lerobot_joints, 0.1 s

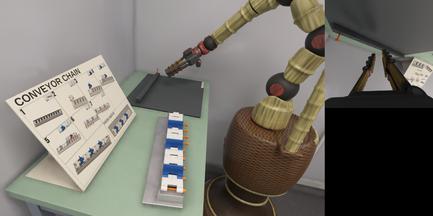R joints 31 -18 55 98 79 44 -135, 590 -113 113, 71 37 -60, -59 78 -21, 22. Torso joints 103. Camera 310 915 485, 24 -83 -51, -95 -32 6
{"j1.pos": 31.1, "j2.pos": -18.4, "j3.pos": 55.3, "j4.pos": 97.6, "j5.pos": 79.0, "j6.pos": 44.5, "j7.pos": -134.9, "grip.pos": 17, "t1.pos": 102.7}

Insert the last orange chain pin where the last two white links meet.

{"j1.pos": 33.7, "j2.pos": -17.0, "j3.pos": 60.5, "j4.pos": 93.2, "j5.pos": 94.4, "j6.pos": 42.7, "j7.pos": -136.6, "grip.pos": 17, "t1.pos": 102.7}
